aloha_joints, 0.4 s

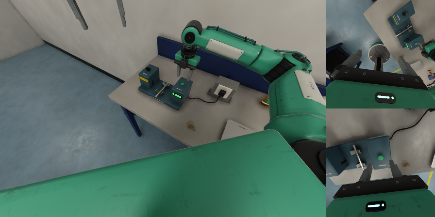R joints 82 46 -75 105 87 -101 103, 574 -230 209, -1 0 -100, -71 -70 1, 52. L joints 121 23 -91 83 117 -105 63, 576 78 472, 0 0 -100, 0 -100 0, 110. Torso joints 690. Camera 126 -16 608, 54 -12 -83, -21 -98 0
[2.108, 0.403, -1.580, 1.445, 2.044, -1.824, 1.103, 1.00, 1.430, 0.807, -1.307, 1.833, 1.519, -1.755, 1.798, 0.47, 0.690]

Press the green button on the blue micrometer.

[2.109, 0.402, -1.580, 1.442, 2.045, -1.826, 1.101, 1.00, 1.537, 0.796, -1.321, 1.836, 1.609, -1.797, 1.830, 1.00, 0.688]
